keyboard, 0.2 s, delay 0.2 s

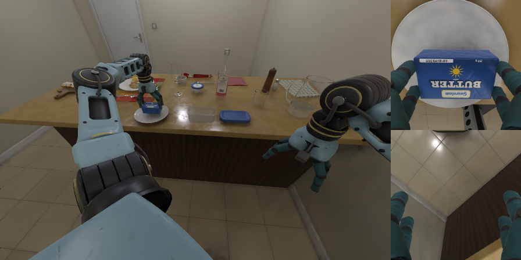R 278 329 211, 0 100 0, -64 0 77, 112, tips 19 -66 131, 19 66 131, -19 66 131, -19 -66 131. L -249 384 645, 0 100 0, 100 0 -8, 94, tips 19 56 132, 19 -55 132, -19 -55 132, -19 56 132. Camera 458, 0 67 74, 100 0 0

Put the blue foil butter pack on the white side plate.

L> f1 x15
